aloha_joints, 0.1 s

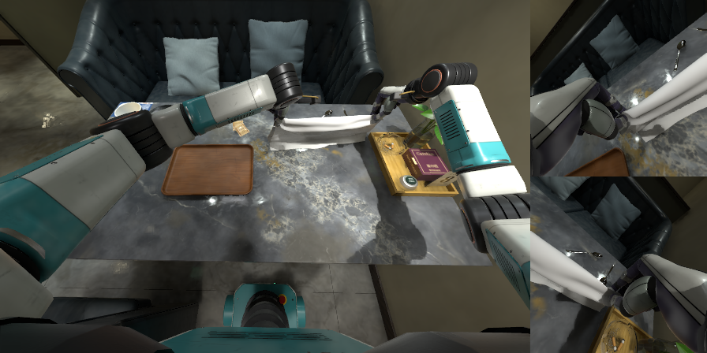R joints 38 40 -15 80 44 -68 0, 635 -382 147, 4 1 -100, 100 8 4, 0, tips 16 40 121, 23 56 121, 6 55 123, -8 29 64, -17 31 57. L joints 65 13 -74 86 25 -84 71, 607 -38 147, 4 1 -100, -100 -8 -4, 0, tips 18 -43 120, 24 -56 122, 6 -53 122, -8 -29 64, -17 -31 57. Torso joints 409. Camera 117 1 563, 53 1 -85, 2 -100 0
[1.141, 0.232, -1.287, 1.495, 0.429, -1.459, 1.246, 0.00, 0.018, -0.043, 0.120, 0.024, -0.056, 0.122, 0.006, -0.053, 0.122, -0.008, -0.029, 0.064, -0.017, -0.031, 0.057, 0.657, 0.701, -0.256, 1.396, 0.761, -1.182, 0.005, 0.00, 0.016, 0.040, 0.121, 0.023, 0.056, 0.121, 0.006, 0.055, 0.123, -0.008, 0.029, 0.064, -0.017, 0.031, 0.057, 0.409]

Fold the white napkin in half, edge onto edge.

[1.084, 0.255, -1.316, 1.569, 0.388, -1.472, 1.306, 0.00, 0.017, -0.052, 0.117, 0.022, -0.049, 0.120, 0.006, -0.047, 0.119, -0.008, -0.029, 0.063, -0.017, -0.031, 0.057, 0.537, 0.735, -0.224, 1.478, 0.772, -1.153, 0.028, 0.00, 0.016, 0.052, 0.117, 0.022, 0.049, 0.119, 0.005, 0.049, 0.120, -0.008, 0.029, 0.063, -0.016, 0.031, 0.057, 0.409]
